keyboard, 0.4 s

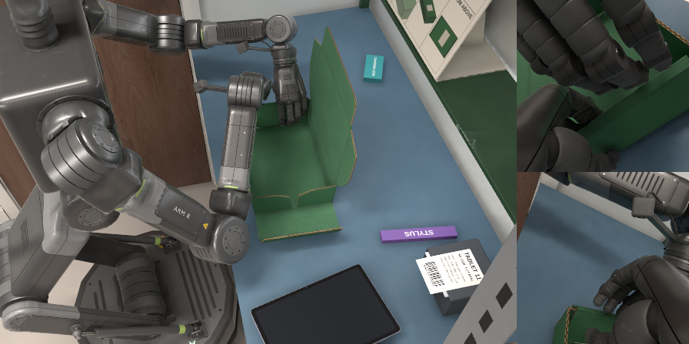R -69 939 962, -7 98 19, 17 -18 97, 24, tips 15 27 124, 21 67 126, 4 66 125, -13 67 121, -27 69 109. L 22 1011 992, 0 100 0, -14 0 99, 19, tips 15 -34 124, 21 -68 125, 4 -68 125, -13 -67 121, -27 -64 109. Base. Camera 1036, -3 78 62, 100 4 0

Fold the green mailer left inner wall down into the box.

L> a2 r1 x19 thumb 2 -18 -11 index 0 15 -6 middle 1 9 -3 ring 0 3 -1 little 0 2 0
